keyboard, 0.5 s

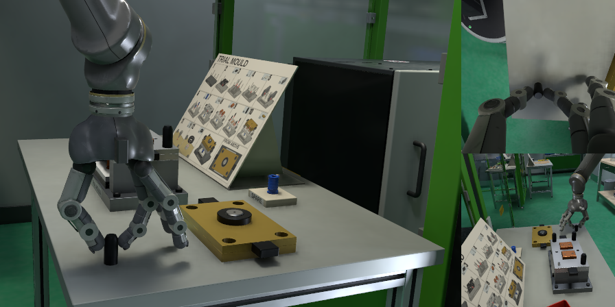R -155 298 751, 0 100 0, 91 0 41, 18, tips 0 -21 175, 30 98 175, 0 20 178, -30 94 176. Camera 340, 1 22 98, 100 -5 0

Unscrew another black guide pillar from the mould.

> d7 r51 w43 e18 z5 thumb 0 -2 0 index 0 16 -10 middle 0 2 0 ring 0 17 -9
